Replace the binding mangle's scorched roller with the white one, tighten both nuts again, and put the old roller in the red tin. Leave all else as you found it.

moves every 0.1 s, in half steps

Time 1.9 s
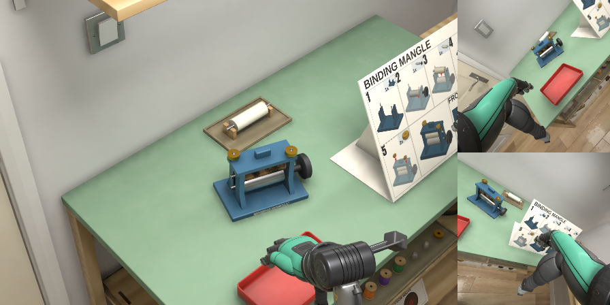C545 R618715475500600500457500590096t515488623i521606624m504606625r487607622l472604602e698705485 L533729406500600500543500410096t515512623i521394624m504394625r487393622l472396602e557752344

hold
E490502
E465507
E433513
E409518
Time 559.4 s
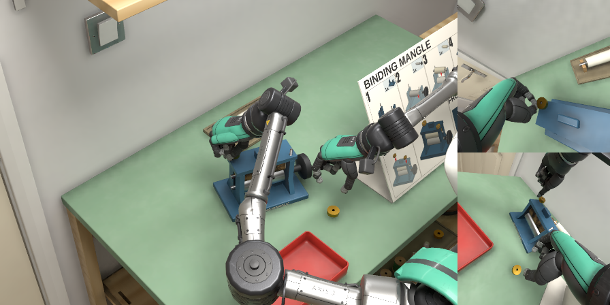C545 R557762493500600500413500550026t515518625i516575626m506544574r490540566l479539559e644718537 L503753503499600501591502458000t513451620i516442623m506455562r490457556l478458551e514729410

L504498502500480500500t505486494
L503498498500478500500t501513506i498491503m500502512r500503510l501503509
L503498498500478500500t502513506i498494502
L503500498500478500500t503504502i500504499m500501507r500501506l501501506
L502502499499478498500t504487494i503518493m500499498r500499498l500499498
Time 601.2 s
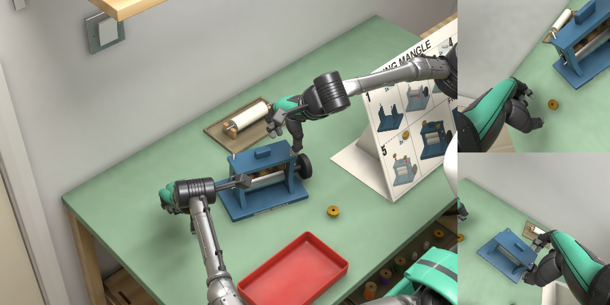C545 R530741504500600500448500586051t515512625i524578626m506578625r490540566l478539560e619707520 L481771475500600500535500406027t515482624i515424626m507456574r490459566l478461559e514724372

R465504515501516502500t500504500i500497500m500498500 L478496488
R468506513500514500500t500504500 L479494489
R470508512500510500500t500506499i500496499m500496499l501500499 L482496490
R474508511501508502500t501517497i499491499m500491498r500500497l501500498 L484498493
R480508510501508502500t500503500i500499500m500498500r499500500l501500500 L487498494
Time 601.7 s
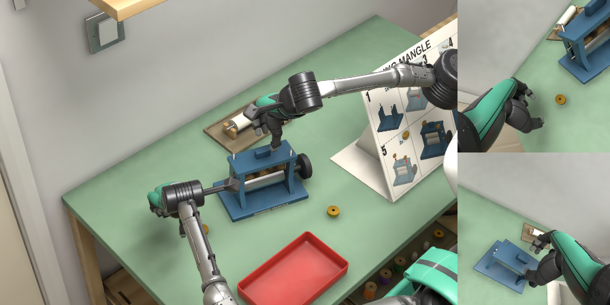C545 R521743508500600500458500591035t515522624i523572625m506572624r490540565l479539559e612708513 L475771472500600500535500406027t515482624i515424626m507456574r490459566l478461559e514724371

R489504505t500496501i500503501m500503501r500500501l500500501 L493498497500502500500
hold
hold
hold
hold
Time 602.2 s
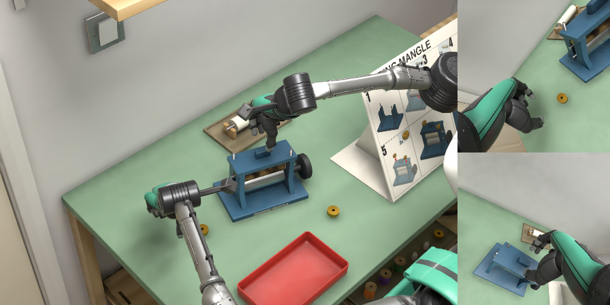C545 R520744508500600500460500592042t515518625i523575626m506575625r490540566l479539560e611708512 L475770472500600500534500406027t515482624i515424626m507456574r490459566l478461559e514724371

R498504501
R498508501t500501500i500499500m500499500
R498512501
R500510500
R500510500
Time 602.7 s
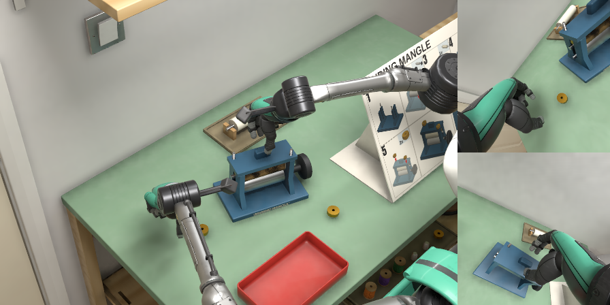C545 R520746509500600500460500592040t515519625i523574626m506574625r490540566l479539560e611709512 L475770472500600500534500406027t515482624i515424626m507456574r490459566l478461559e514724371

R500510500t500501500i500499500m500499500
R500512500
R500512500
R500512500
R502510499t500502500i500498500
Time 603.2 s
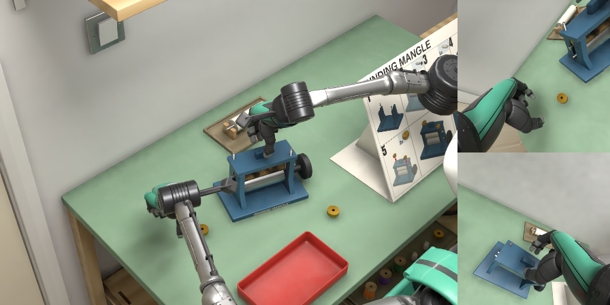C545 R519749509500600500460500592038t515520625i523573626m506573625r490540566l479539560e611710513 L475770472500600500534500406027t515482624i515424626m507456574r490459566l478461559e514724371

R502510499i500499500m500499500
R500512500
R500512500i500499500
R500512500m500499500
R502510499m500499500
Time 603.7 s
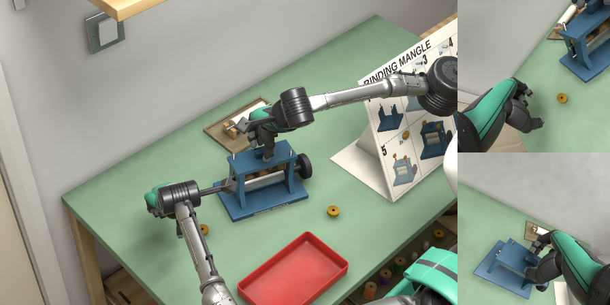C545 R519753509500600500460500592035t515522625i523571626m506572625r490540566l479539560e611712513 L475770472500600500534500406027t515482624i515424626m507456574r490459566l478461559e514724371

R502508499
hold
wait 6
Rt500506500i501494500m500495500
hold
Rt500506500i500493500m500495500
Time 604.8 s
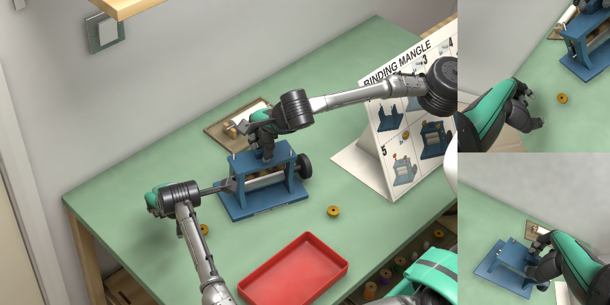C545 R520753508500600500460500592026t516526625i524567626m506568625r490540566l479539560e611712513 L475770472500600500534500406027t515482624i515424626m507456574r490459566l478461559e514724371

Rt499505500i500493500m500495500
Rt499505500i500493500m500495500
Rt500505500i500493500m500495500
Rt500505500i500493500m500495500
Rt500505500i499498499m500495500
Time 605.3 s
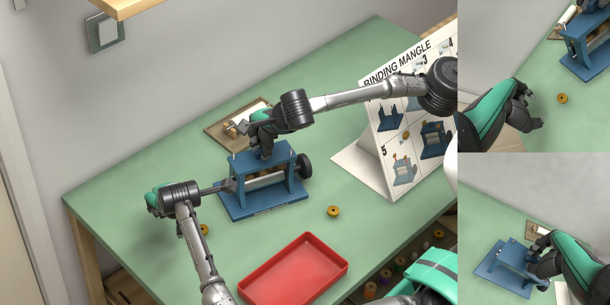C545 R519753509500600500460500592012t515532625i525559627m506561625r490540566l479539560e611712513 L475770472500600500534500406027t515482624i515424626m507456574r490459566l478461559e514724371

Rt500500499m500495500
Rt500504499i499495499m500499500
Rt501515495i498488497m500494497r500500499l500500499
Rt503529489i497483494m499489494r500500497l500500497
Rt505537482i496479491m499484491
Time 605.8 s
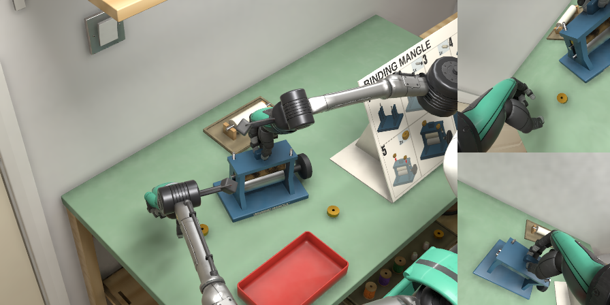C545 R520753509500600500460500592009t515533625i524557626m506558625r490540565l479539559e611712513 L475770472500600500534500406027t515482624i515424626m507456574r490459566l478461559e514724371

Rr500500497l501500497
Rr500500497l501501498
Rt505535483i499478490r500500497l501501498
Rr500500497l500500498
R500496500
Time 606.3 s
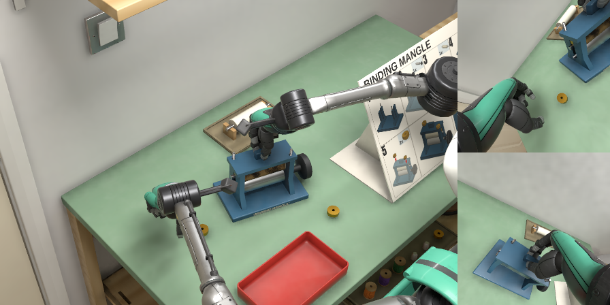C545 R520753509500600500460500592008t516534625i525556626m508557625r490540560l479540555e611712514 L475770472500600500534500406027t515482624i515424626m507456574r490459566l478461559e514724371

R499492498t503535483i494480491r500501497l500500498
R498488497
R501484497i492482492r500501498l500501498
R501482497
R502482499i491481491r499501499
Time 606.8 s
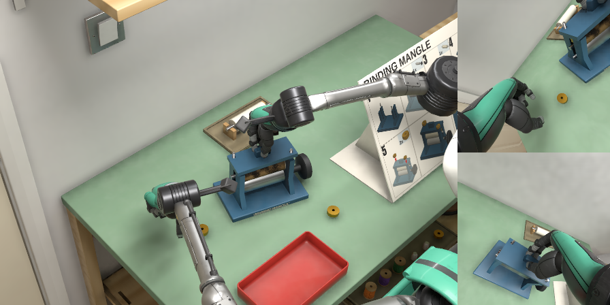C545 R519751508500600500461500592008t515534625i525557626m508557625r490541557l479541552e611711513 L474770472500600500534500406027t515482624i515424626m507456574r490459566l478461559e514724371

R502484499
R501484502t505536483i496479491r499501499l500501499
R500484500
R502484499
R501484497i490482492r500501499
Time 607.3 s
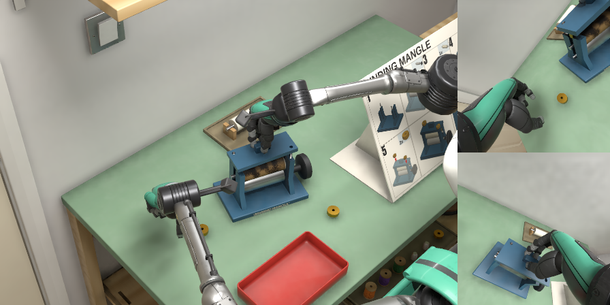C545 R519748509500600500461500592008t516533625i531555626m508557625r490542556l478542551e611710512 L475770472500600500534500406027t515482624i515424626m507456574r490459566l478461559e514724371

R501484497
R502484496
R502484499i495479491
R502486499
R501486502
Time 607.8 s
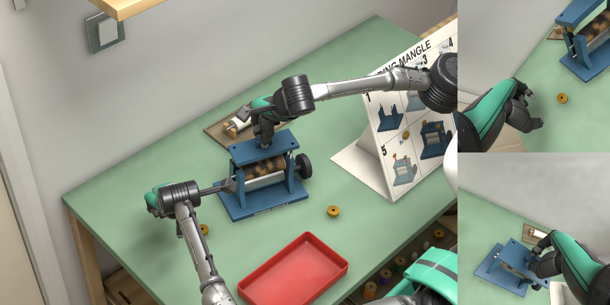C545 R519744508500600500460500592008t515534625i517557626m507556624r490543556l478542551e611708512 L474770472500600500534500406027t515482624i515424626m507456574r490459566l478461559e514724371

R500488500i502478490m498487493
hold
R502496499
Rt502536482i495482492
Ri494484493
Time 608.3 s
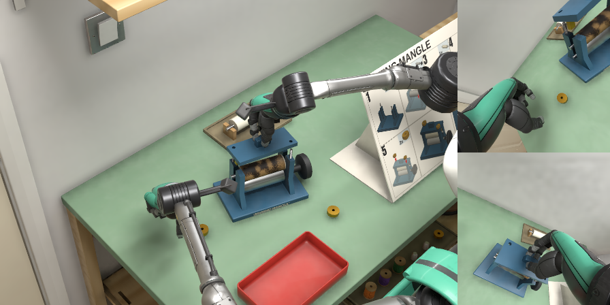C545 R519743508500600500460500592008t515534625i526555626m505557625r490543556l478542551e611708511 L474770472500600500534500406027t515482624i515424626m507456574r490459566l478461559e514724371

Li500499500
Ri496482492 Lt500506501i501492501m499499509r500501503l501500501
Lt500517501i503481501m498490530r500502520l502504511
Lt500525499i505476499m498462546r498481547l500493535
Lt500523497i505479497m498447539r496449551l495462546
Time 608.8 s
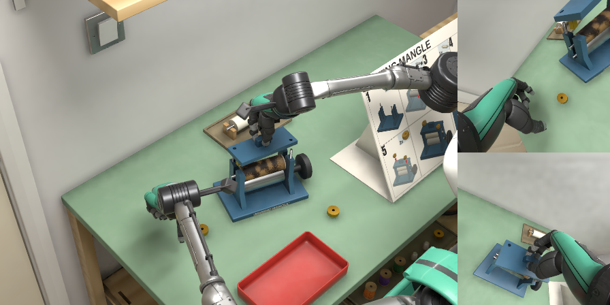C545 R519743508500600500460500592008t514534625i528554626m505558625r490543556l478542551e611708511 L474770472500600500534500406057t515498625i518406626m505445607r490460591l480465575e514724371

Rt505536482i493484493m501484491 Lt500515498m500455518r498436532l491434529
Li501495499m500474502r500453508l494448509
Lm500486499r501478498l498471493
Rt507535483m495481490 Ll500490495
hold
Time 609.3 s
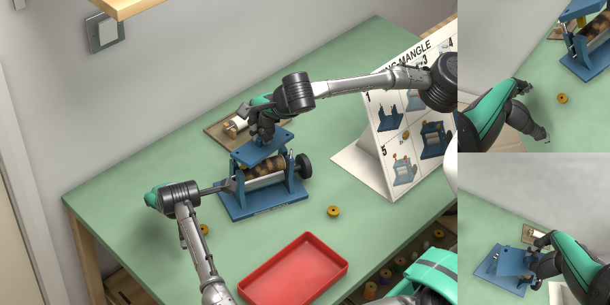C545 R519743508500600500460500592006t511535624i528553625m511560625r490543556l478542551e611708511 L474770472500600500534500406096t515512623i521394624m504394625r488394622l472398603e514724371

R502494499t510535483m494480490
R503482498
R505472497
R508474495t511536482m494479489
R511484495
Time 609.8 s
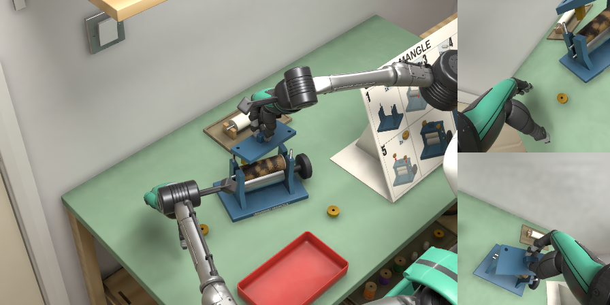C545 R520739508500600500460500592007t513535624i529553625m510560625r490543556l478542551e611706511 L475770472500600500534500406096t515512623i521394624m504393625r488394622l472396602e514724371

R513492494500498500500
R516496495500494500500t511536482i491484492
R520498490500490500500
R525500487499486498500 L502496499t500498500i500502500m500502500r500501500l500501501
R531500485499484498500i494480491m496483491 L502490499
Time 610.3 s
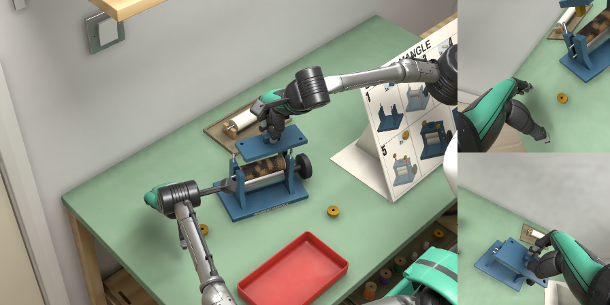C545 R525739506500600500454500589008t519534625i524557626m509556624r490543556l478542551e615705515 L475770472500600500534500406096t515512623i521395624m504394625r488394622l472396602e514724371

R535500485500480500500i495478490m496486492 L501482502t500497501i500502501m500503501r500503500l500502501
R538500481500478500500 L502478503t500499501
R539500480500476500500 L505476504t500497501i500503501m500503500r500503500l500502501e500486504
R539498480499476498500t503537481m502491495 L505474504498498501500t500498501
R542496481499476498500t501537482m503494497 L506472506t500497500i500503500m500502499r500502500
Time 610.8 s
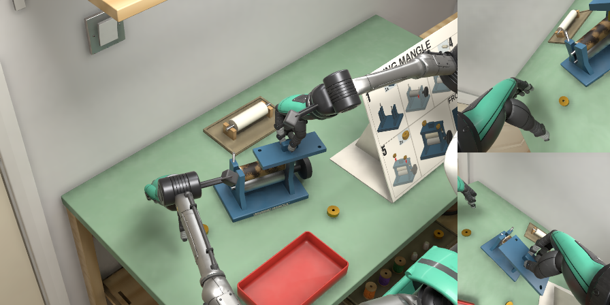C545 R534739501500600500437500578006t521534625i523558627m503553623r490543556l478542551e624705523 L475765473500600500535500406095t515509624i521399625m504398625r488398622l472401605e514722372

R541500482499476498500 L508474505t500494502i500503501m500501500
R539500483500478500500t500536482i496477490m500491496 L506470506t499500500i500501500m500501500r500499500l500499500
R539504483500478500500 L510466508t500498501i500502500m500502500r500502500
R539508483500478500500t499536483m500490495 L512462509t500489502i500507501m500505501l499500500
R541510482499478498500 L515460512t500500499i500500499m500502500l500501500
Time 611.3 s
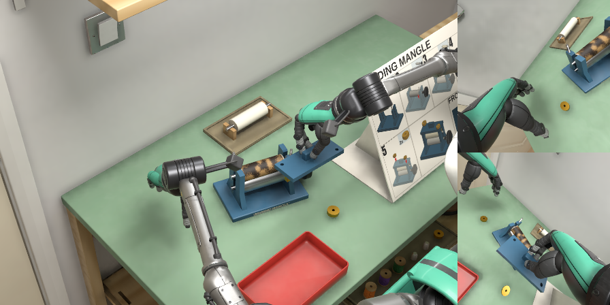C545 R545741497500600501422499563007t520535625i524558627m505555624r490543556l478542551e634707530 L477757475500600500535500406086t515503626i521403626m504401625r488400622l472401605e514720374

R541512482499478498500 L516460514500498500500t500499500i500501500m500502500r500502500l500501501
R539514480500478500500t499535483m500488494 L518462517t500508498i500497499r500499500l500498499
R539516480500478500500 L519464516t500502499i500499500r500502500l500500501
R538516481499478498500 L519468516500498500500t500491501i500505501m500503500l500502501
R535518481499478498500t498535482i495478490 L522474517t500498500i500502500m500502500l500499500
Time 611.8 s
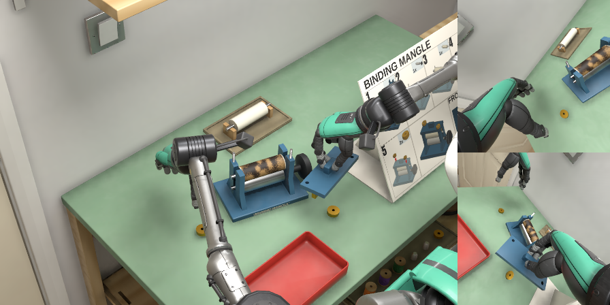C545 R555746492500600500411500546007t519535625i524558627m507556625r490543556l478542551e642711534 L482748479500600500536500407084t515502625i521404626m504404625r488402622l472402606e514717377

R533518482500480500500e518510506 L524482520t500496500i500502500m500502500r500502500l500501501e501484513
R533520482498482501500e525524513 L525486522t500505499i500497499r499500500
R533520484497482499500i493482492m498484491 L529490524500498500500t501500500i501500500m500501500r500502500l500503501
R528516485500482500500i493485493 L531484528t500489501i500506501m500504500r500503500l500502501
R527524483500484500500t506535483m497482490 L536492527500498500500t500498500i500503500m500501500
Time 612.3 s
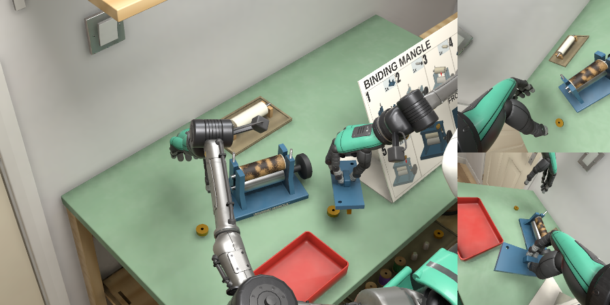C545 R563751487500600500405500530007t511535624i525555626m509560626r490543556l478542551e649716538 L489744485500600499537500407077t515499625i521407626m504407625r488405622l473407608e514713381

R524526485500486500500i495483493 L534492528t500498500m500501500r500503500
R522528486499488498500 L534492533500498500500t500506499i500497499r500500499
R520530487499488498500t509535484i497481492 L536494532t500503499i500499500m500501500r500502500l500501501
R520532487500488500500 L538494531t500491500i500505500m500504500
R519532488500490500500 L540494530500498500500t500499500i500503500m500502500r500503500l500502501
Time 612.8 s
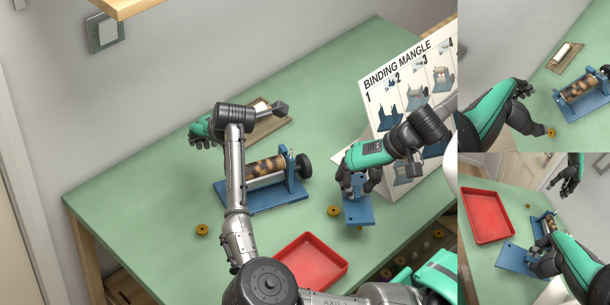C545 R568759484500600500402500520008t512535624i524556626m506559625r490543556l478542551e654721539 L497742492500600499539500408077t515499625i521407626m504408625r488407621l472407608e514710388

R516530488500492500500 L539496528t500495500i500503500m500502500
R515526491500492500500 L539498528t500503499i500500499r500501500
R514524492500494500500 L537498526t500496500i500503500m500502500
R512518493500494500500t508536482i494483492 L536498524t500501500i500501500m500501500r500501500l500501500
R507510496 L534500521e504488518
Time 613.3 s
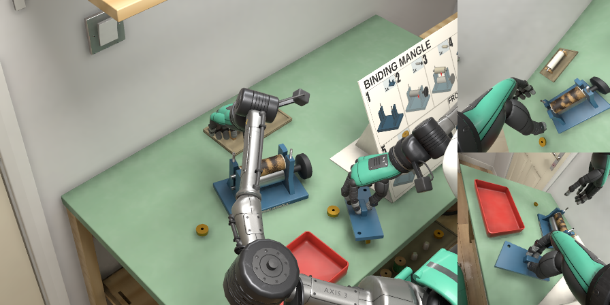C545 R573767481500600500401500512008t513535624i525555626m506559625r490543556l478542551e656725540 L508742501500600499539499408067t515493625i521412625m504411625r488410622l472409608e514708394

L530502519t500501500
Rt509535483i496481492 L530502519r500501500l500501501
L528506518i500501500l500500501
L528508518i500499500
L527508516t500501500i500501500r500501500
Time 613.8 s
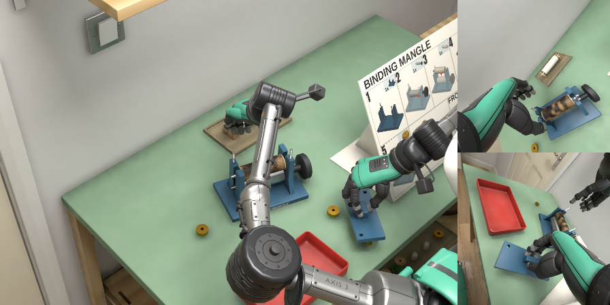C545 R573768481500600500401500511007t513534624i530554626m506559625r490543556l478542551e657725540 L515743506500600499539499408068t515494625i521412625m504411625r488411621l472410609e515706399

L526510515t500494500i500504500m500502500
Rt510536482i490483492m499482490 L522510512t500501500i500501500m500501500
L519510512t500501500i500499500
L519510512t500502500l500499500
L518508510e504494510
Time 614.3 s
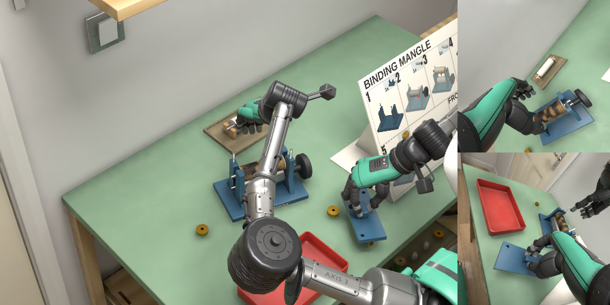C545 R573767481500600500401500511007t514535624i530554626m511559625r490543556l478542551e657725540 L521746509500600499539499408067t515494625i521413625m504413625r488412621l472411609e516707403

Rt510536482i490482491m494481490 L514506508
hold
hold
hold
Ri500481492m496487493 L499508498t500501500i500501500m500501500r500501500
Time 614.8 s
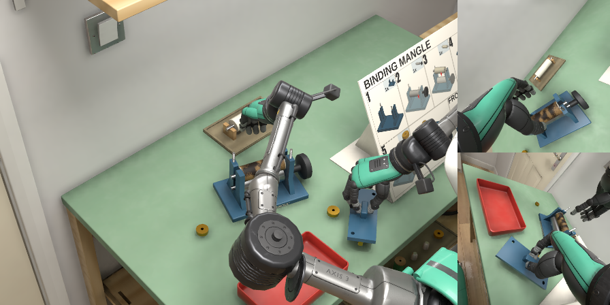C545 R573767481500600500401500511008t517533625i519556626m509556624r490543556l478542551e657725540 L523747510500600499539499408067t515494625i521413625m504413625r488412621l472410609e516706404

L501518497t500498500i500502500r500502500l500502500
L501526497t501486499i500508500m500504500
Rt504536482i502479490 L501528497t500497500i500502500m500503500r500503500l500502500
L501534497t500496500i500504500m500504500
Rt499535483i499477490 L501536497t500503500i500499500m500501500r500503500l500502500
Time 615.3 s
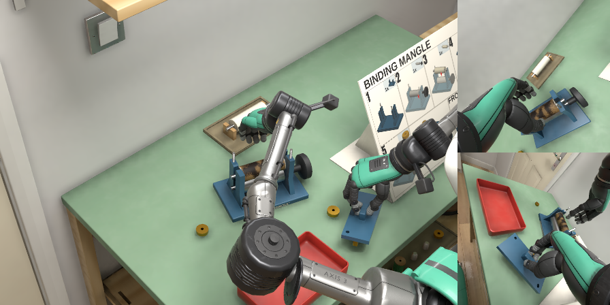C545 R573767481500600500401500512007t522534625i527557626m507555624r490543556l478542551e657725540 L523754510500600499539499408056t515488625i521418625m504416625r488415621l472413609e515709404

Ri493480491 L501534497
Rt498537483i491483493m498487493 L501532497t500501500i500499500m500501500e497506495
L499528498
L500520500
Rt499535483i497478491 L500510500
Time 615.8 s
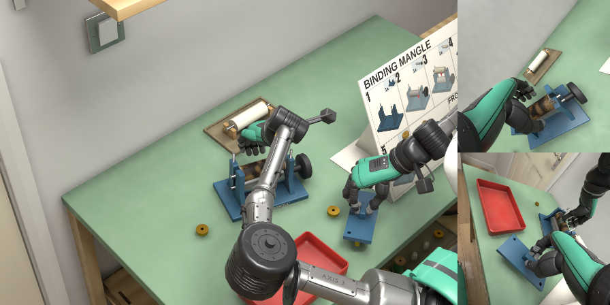C545 R573767481500600500401500512007t520535625i521559627m506556624r490543556l478542551e657725540 L523762510500600499539499408056t515489625i521417625m504418625r488417621l472415609e515711404

hold
hold
Rt501536482i491485493m499484491
Rt504537482i491488494 L500500500
L500502500
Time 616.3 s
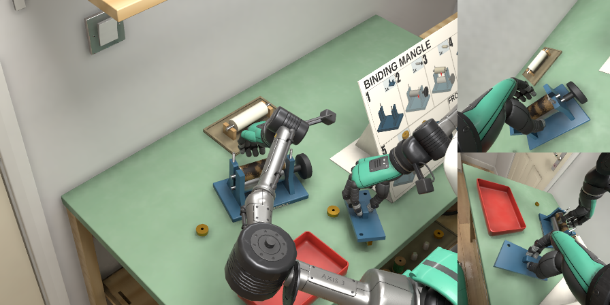C545 R573767481500600500401500511007t513534625i526554626m509558625r490543556l478542551e657725540 L523762510500600499539499408056t515489625i521417625m504418625r488417621l472415609e515711404

Rt507536483i496484493 L502506499
L502508499
L500510500
Rt509535483i495485494m495482490 L500510500
L502510499
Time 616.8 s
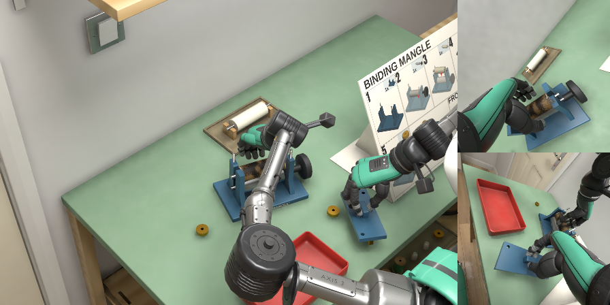C545 R573767481500600500401500511007t512534624i527554626m507559625r490543556l478542551e657725540 L523765510500600499539500408056t515489625i521417625m504418625r488417621l472415609e514712404

L502508499
Rt507536482i493482492 L502508499
hold
hold
Rt504536482i494480491
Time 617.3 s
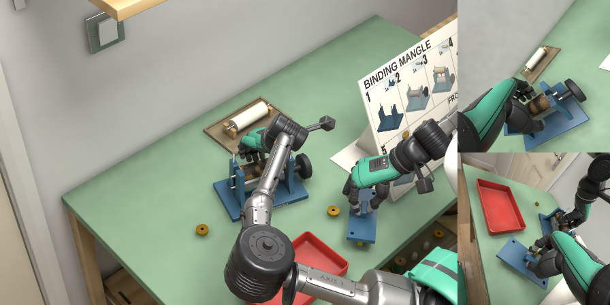C545 R573767481500600500401500512008t516534625i526557627m501556624r490543556l478542551e657725540 L523767510500600499539499408056t515489625i521417625m504418625r488417621l472415609e514713404

hold
Lt500498500i500503500m500503500r500503500l500503500
Lt500496500i500505500m500505500r500505500l500505500
Lt500496500i500505500m500505500r500505500l500505500
Rt503536483i494479491m504484491 Lt500496500i500505500m500505500r500505500l500505500
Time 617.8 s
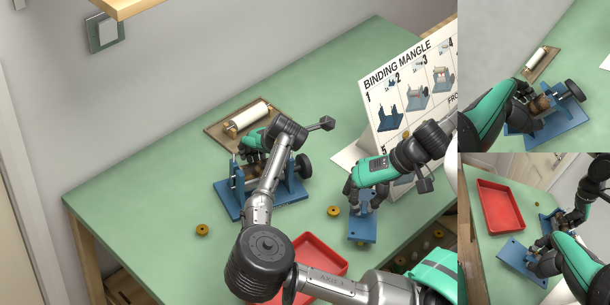C545 R573767481500600500401500511008t516534625i526557627m501556624r490543556l478542551e657725540 L523766510500600499539499408049t515486625i521422625m504422625r488421621l472419609e514713404

Lt500496500i500505500m500505500r500505500l500505500
Lt500496500i500505500m500505500r500505500l500505500
Rm498488494 Lt500496500i500505500m500505500r500505500l500505500
Rt503538482 Lt500495500i500505500m500505500r500505500l500505500
Ri502481491 Lt499495500i500505500m500505500r500505500l500505500
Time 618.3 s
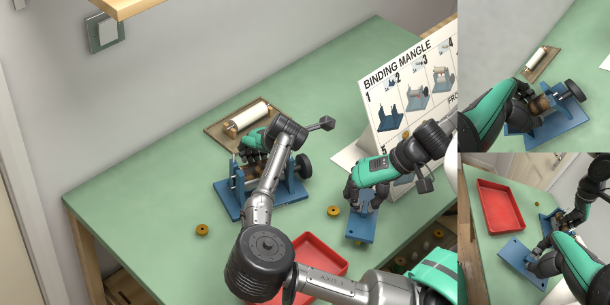C545 R573767481500600500401500511007t516532625i516555626m506554623r490543556l478542551e657725540 L523766510500600499539500408035t516480625i521429625m504430625r488429621l472427609e514713404

Lt499495500i500505500m500501500r500505500l500505500
Ri500479490m499488493 Lt500496499i500502499m500501499l500505500
Rm499485492 Lt501488497i500505498m500503498r500501500
Lt502481495i500509497m500506498r500503499
Rt507537483m501484491 Lt502479495i500510498
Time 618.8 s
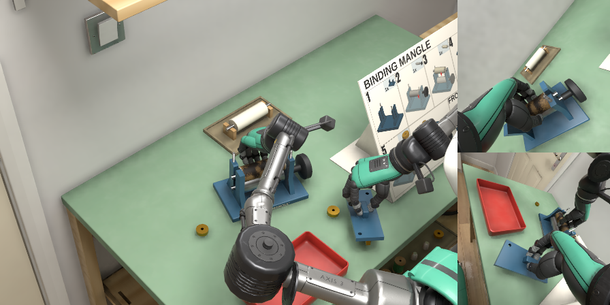C545 R573767481500600500401500511008t513533625i525553626m505557625r490543556l478542551e657725540 L523767510500600499539499408031t515477624i521431625m504431625r488431622l472434609e514713404

Li499511498m500506499
hold
Rt509537483i494480490 Lm500507498
Rt509534485i494481491m495487493 Lt501481495i500511497
Rt509530487i495483492m495489494 L501494497
